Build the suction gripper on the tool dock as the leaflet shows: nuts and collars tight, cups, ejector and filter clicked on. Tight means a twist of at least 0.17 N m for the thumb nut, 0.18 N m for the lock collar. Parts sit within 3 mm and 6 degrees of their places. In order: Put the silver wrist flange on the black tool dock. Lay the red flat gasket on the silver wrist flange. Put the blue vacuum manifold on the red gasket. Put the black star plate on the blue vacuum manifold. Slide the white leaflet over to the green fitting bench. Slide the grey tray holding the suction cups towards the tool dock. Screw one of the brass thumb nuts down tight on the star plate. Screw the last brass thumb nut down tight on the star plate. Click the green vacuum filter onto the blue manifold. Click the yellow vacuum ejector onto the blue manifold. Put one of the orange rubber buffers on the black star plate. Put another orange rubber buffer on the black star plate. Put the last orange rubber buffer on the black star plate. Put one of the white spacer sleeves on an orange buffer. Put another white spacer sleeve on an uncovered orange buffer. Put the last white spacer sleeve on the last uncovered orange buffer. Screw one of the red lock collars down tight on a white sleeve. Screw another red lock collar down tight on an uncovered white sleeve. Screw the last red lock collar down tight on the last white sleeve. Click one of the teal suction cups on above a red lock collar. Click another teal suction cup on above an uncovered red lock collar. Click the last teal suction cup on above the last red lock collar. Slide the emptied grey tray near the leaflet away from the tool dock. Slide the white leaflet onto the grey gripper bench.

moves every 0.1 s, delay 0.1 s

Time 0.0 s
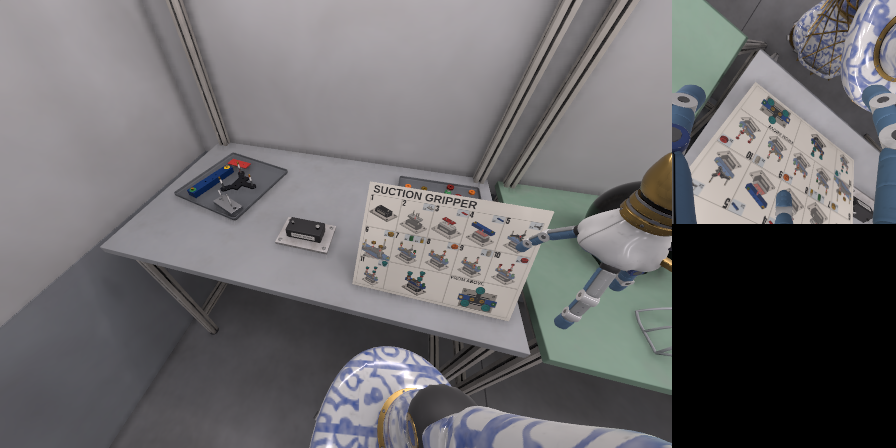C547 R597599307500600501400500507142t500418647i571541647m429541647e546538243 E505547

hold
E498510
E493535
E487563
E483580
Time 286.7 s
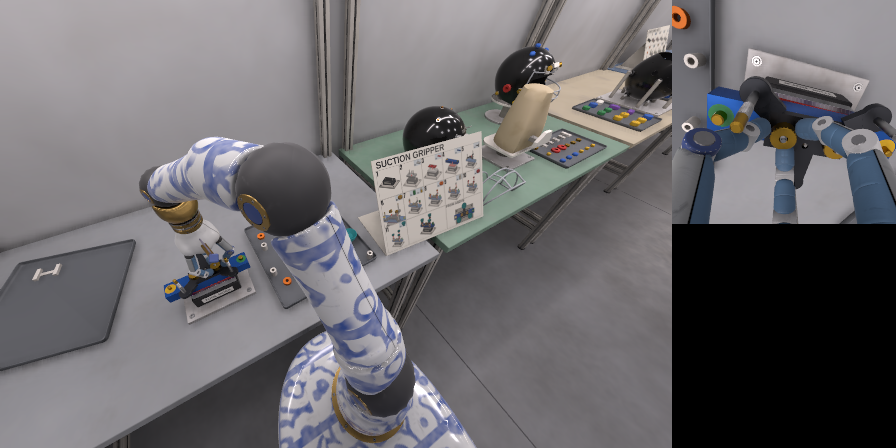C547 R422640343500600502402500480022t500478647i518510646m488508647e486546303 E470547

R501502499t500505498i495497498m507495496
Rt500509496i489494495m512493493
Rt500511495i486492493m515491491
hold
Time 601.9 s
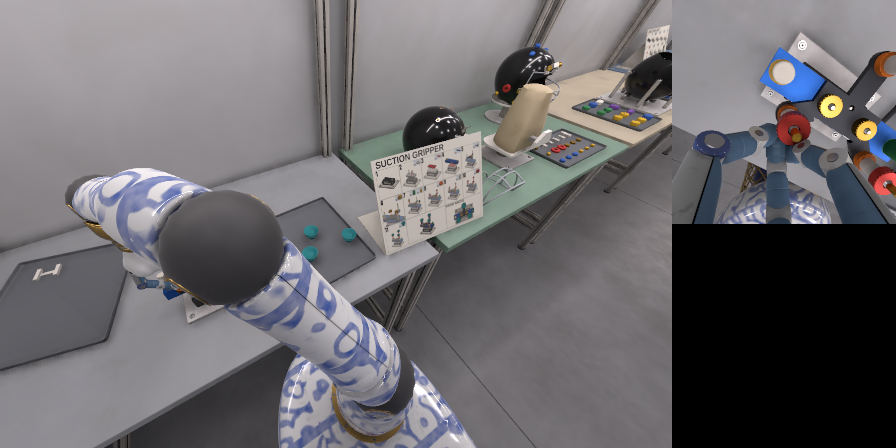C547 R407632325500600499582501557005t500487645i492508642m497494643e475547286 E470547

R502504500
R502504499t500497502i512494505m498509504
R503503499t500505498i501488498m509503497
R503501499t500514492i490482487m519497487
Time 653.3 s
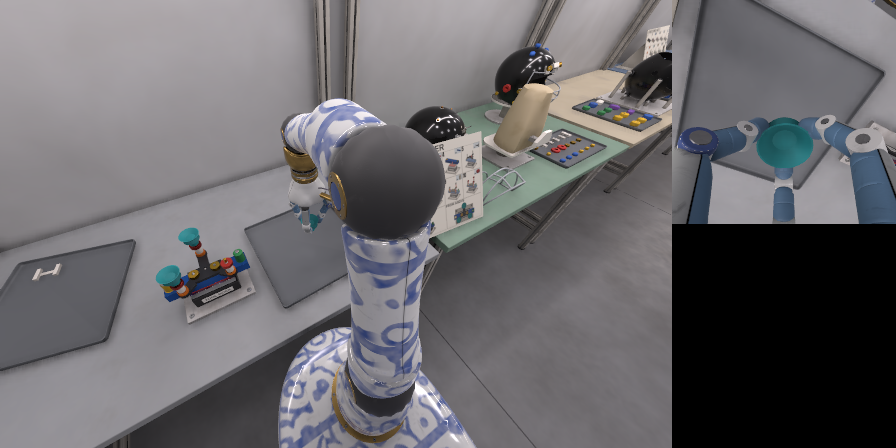C547 R481627368500600502414501449030t500476646i520512646m480511646e510538296 E470547

R476493487500476501500m502499499
R476493486500475501500t500502500i497499499m503498499
R476494487500475500500t500504499i494497498m506496498
R475494487500476500500t500506498i492496497m508495497
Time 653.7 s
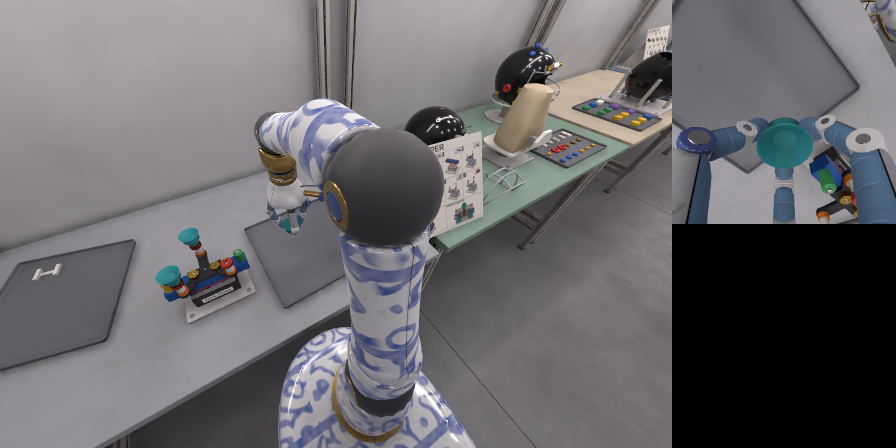C547 R470624362499600501439500421031t500476646i520512646m480512646e509538293 E470547

R475493487499476500500t500505498i493496497m507496497
R476494486499476500500t500504499i495497498m505497498
R475495485500475501500t500502499i496498498m504498498
R473495484500475501500t500502500i497498499
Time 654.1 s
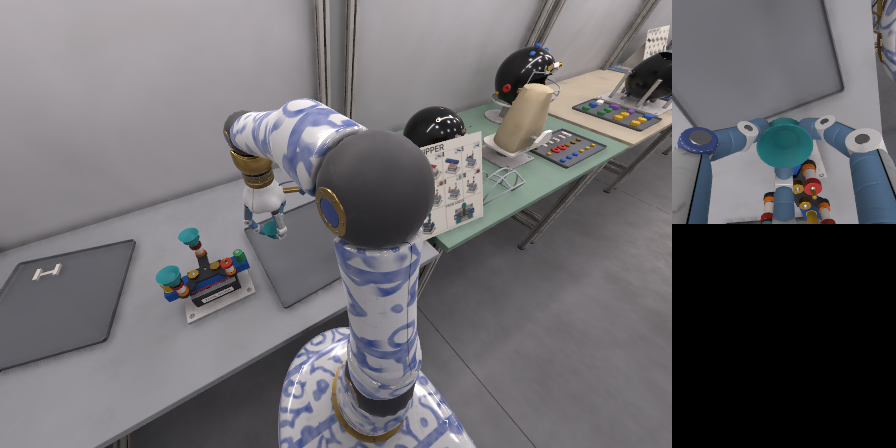C547 R459621356499600500472500404030t500477646i520511646m480511646e507538293 E470547

R473496484500476500500t500502500i497499499m503498499
R472498485500476500500
R471500484500476501500t500502499
R469502481499477501500t500501499i498499499m502499499
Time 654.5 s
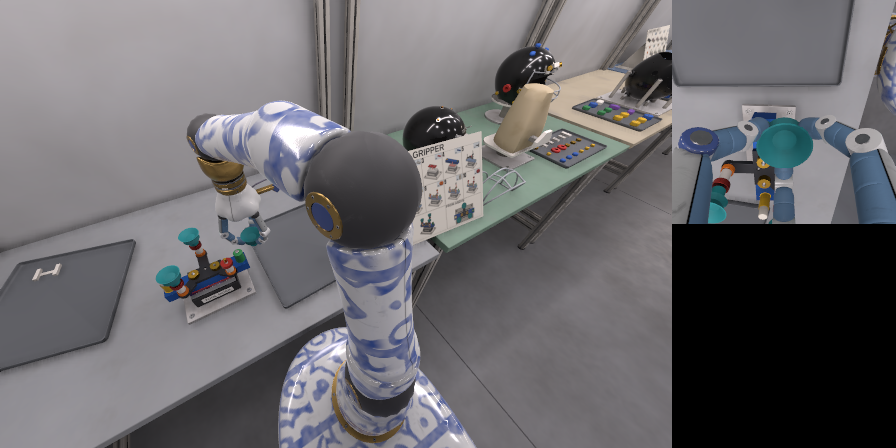C547 R445619349499600500514501401030t500476646i520512646m480512646e503539294 E470547

R468504480500478500500i499499500
R475505485500484500500t499500500i500499500m501499500
R484505491500490501500t500502500i498498499m503498499
R493503496t500503499i496497498m505497498
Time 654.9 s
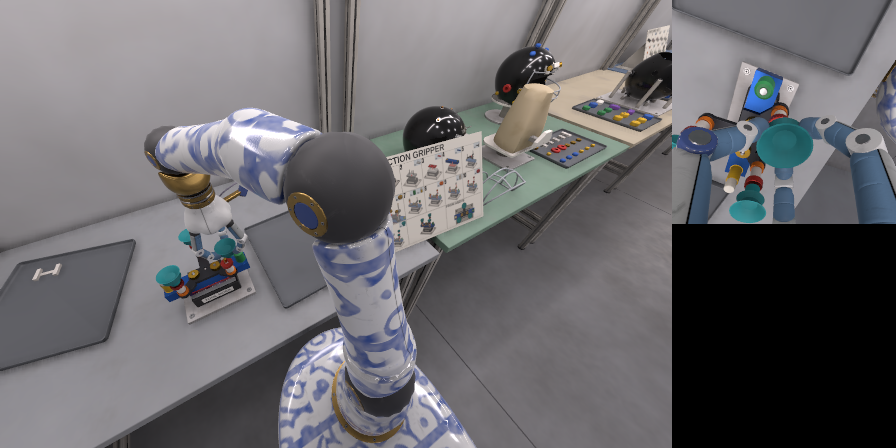C547 R434621342499600500540500408031t500476646i520512646m480512646e500540296 E470547

Ri496498498
Rt500502499i497499499m503498499
R500500500i498499499m502499499
Ri497499499m503498499
hold
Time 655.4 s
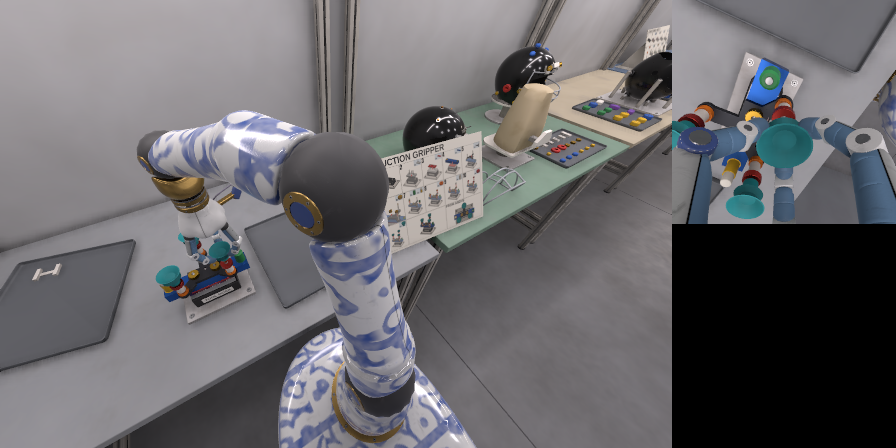C547 R431622340498600500543501410031t500476646i520512646m480512646e499540297 E470547

R500501500t500503499i496498499m504497498
R500502500m505497498
R500502500
R500503500m504498498
R500503500
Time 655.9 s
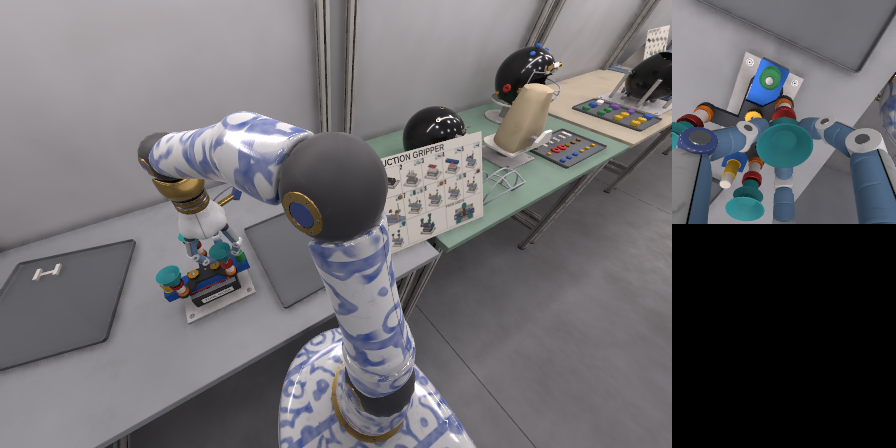C547 R431623340498600500543501410030t500476646i520511646m480511646e499540297 E470547

R500503500m504498499
R500503500t500501500i498499499m502499500
R500502500
Rt500500501i499499499m501499499
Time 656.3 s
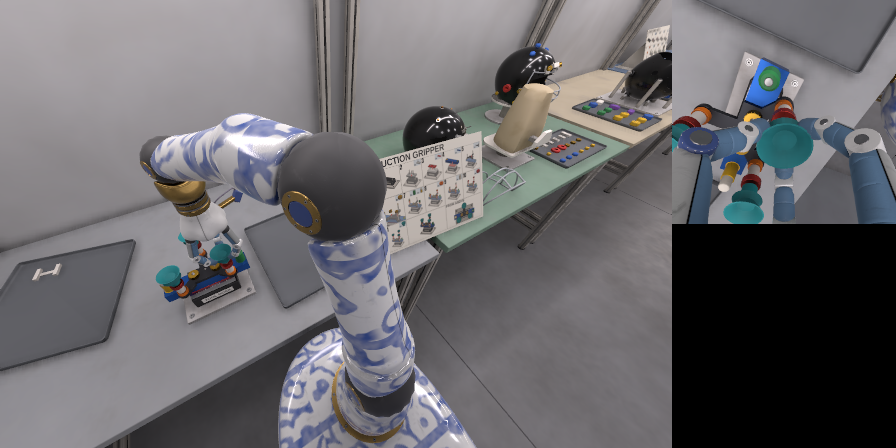C547 R431624340498600500543500410028t500477646i519511646m481511646e498541297 E470547

Rm501499500
Ri500500501
Rt500501499i499500500
R501501500t500506497i492496497m508496496
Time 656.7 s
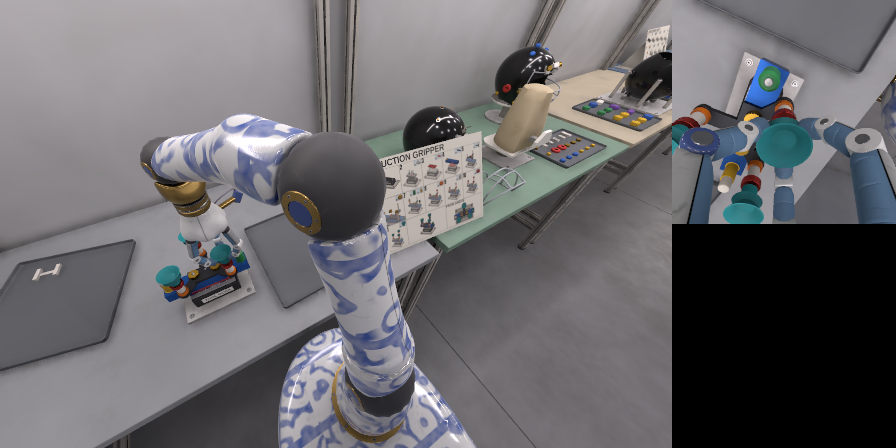C547 R431624340498600500543501410029t500477647i520511646m481511646e498541297 E470547

Rt500511495i486492493m514492493
R500502500t500512494i484490491m516490491
R500502500t500512495i484490491m517490491
R500502501i484491491
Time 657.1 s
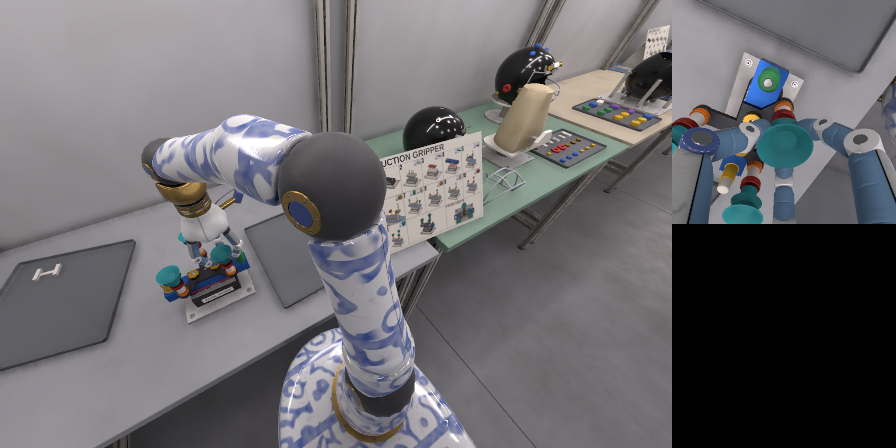C547 R431625340498600500543501410026t500479645i518511645m482510646e498541297 E470547

R500502501
R499503501
R499504500
R500504500
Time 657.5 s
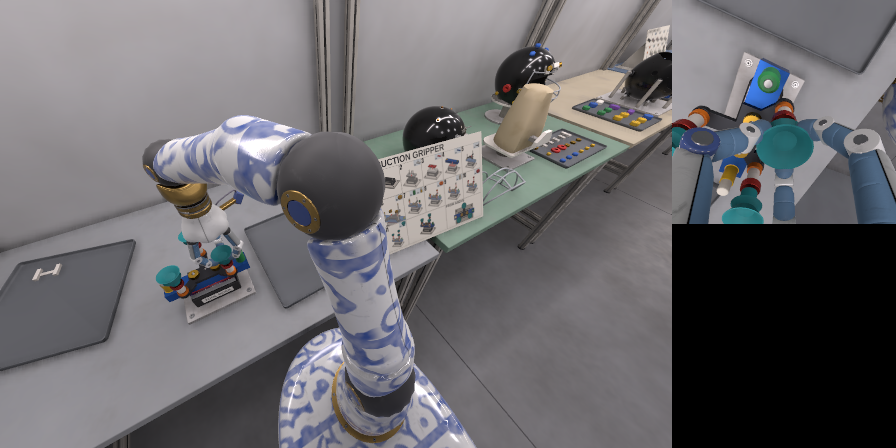C547 R431626341498600500543500410025t500479645i518511645m482510645e498541298 E470547

R500505500
R500506500
R500507500
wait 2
R501504501
R501502500
R500500500
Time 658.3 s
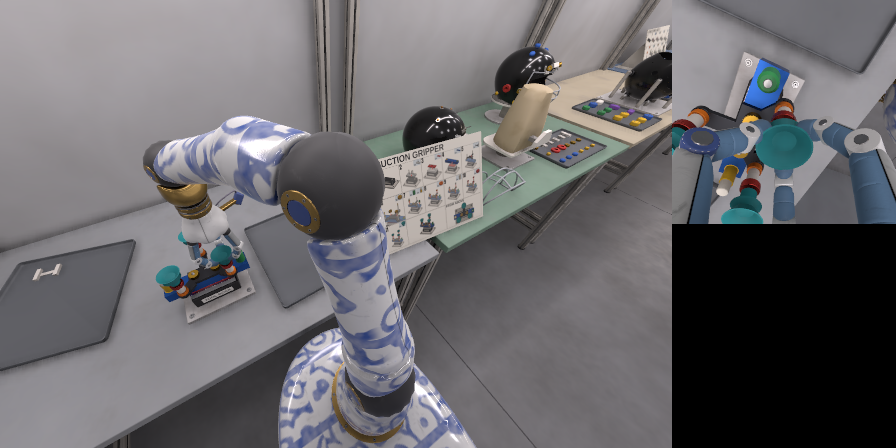C547 R431626341498600500543501410025t500479645i518510644m482510645e498541298 E470547

R500498500
R501497499
R501496499
hold
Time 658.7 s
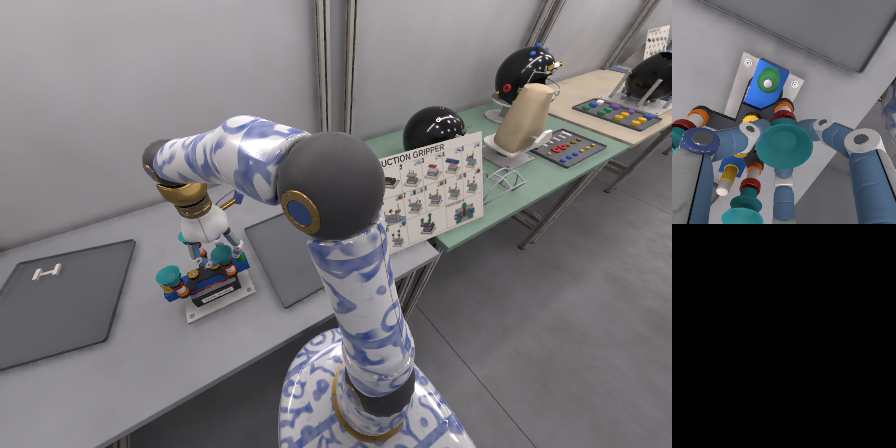C547 R432625340499600499543500410025t500479645i517510645m482510645e498541297 E470547

hold
hold
R501499500
R500500500t500509496i488493494m513493493
R500500500t500503499i496498498m504498498
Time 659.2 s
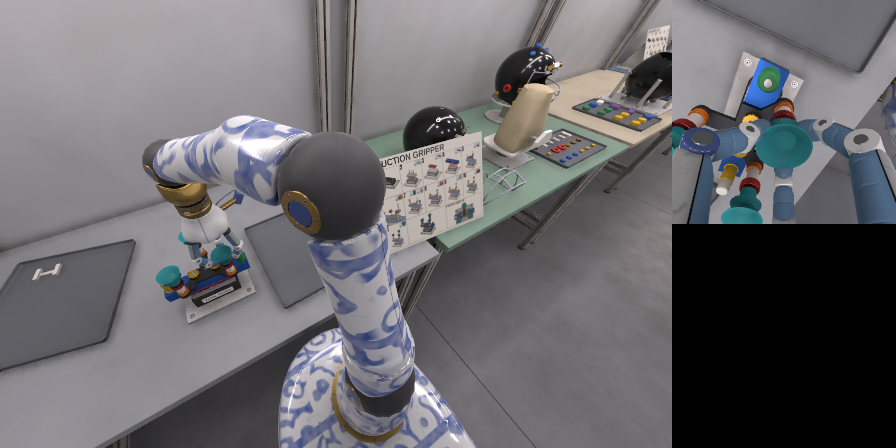C547 R432625340499600500543500410025t500479645i517510645m482510645e498541297 E470547

Rt500499500i501500500m499500500
R500500500t500499500i501501500m499500500
Rt500498500i501501500m498501500
Rt500498500i502501500m498501500
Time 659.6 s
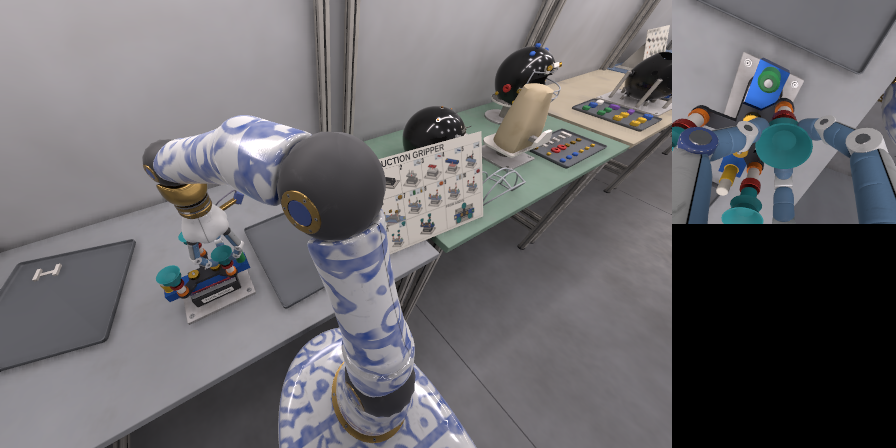C547 R431625340498600500543500410030t500476646i519511645m481511645e498541297 E470547

Rt500495499i505503500m494504500
Rt500487500i513508501m487508501
Ri513508501m489507501
Rt500493501i508505501
hold
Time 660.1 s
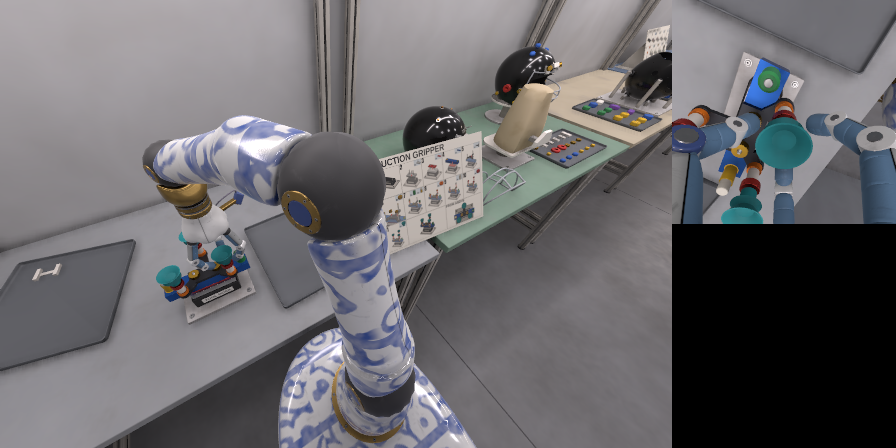C547 R431626340498600500543501410055t500464646i531518646m469518646e498541297 E470547

hold
hold
hold
R500492500
R500485500
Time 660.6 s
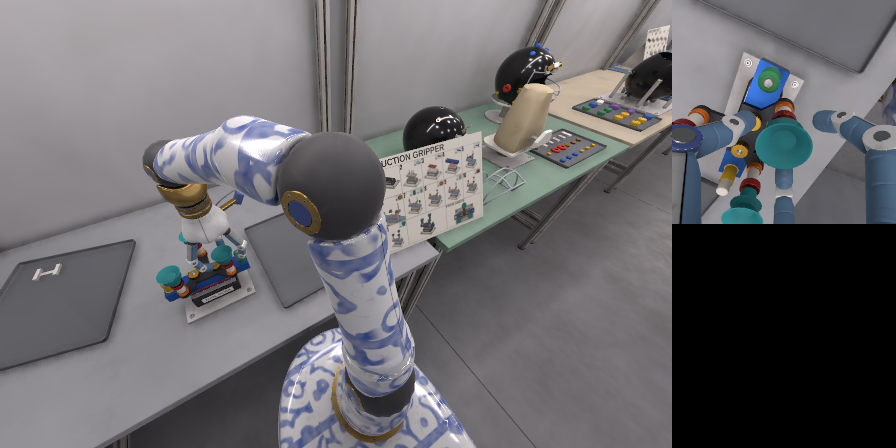C547 R432624340498600500543500410058t500463646i532519646m468519646e498540297 E470547

R500481500
R501482500t500499500
R506486501499504500500
R512491502500509500500t500498500i501501500m499501500
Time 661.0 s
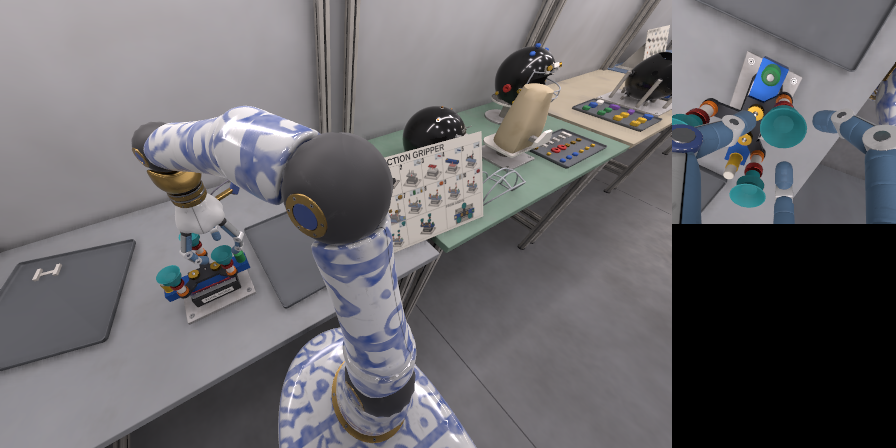C547 R433617341498600500541500409058t500463646i532519646m468519646e500540295 E470547

R519495503500513500500
R523497505500516500500t500497500i503501500m497502500
R526498507500518499500t500497500i503501500
R527500507500517499500t500497500m497501500
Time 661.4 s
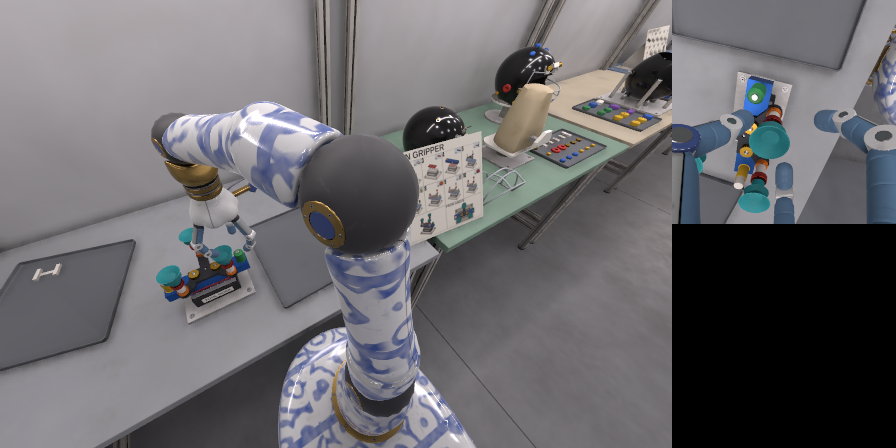C547 R441615342498600500522501403062t500461646i534520646m466520646e504538292 E470547

R528502507500517500500t500496500i504502500m496502500
R529503508500518500500t500497500i503502500
R529505509500518500500t500494500i506504500m494503500
R528505509500517499500t500498500i502502500m498501500
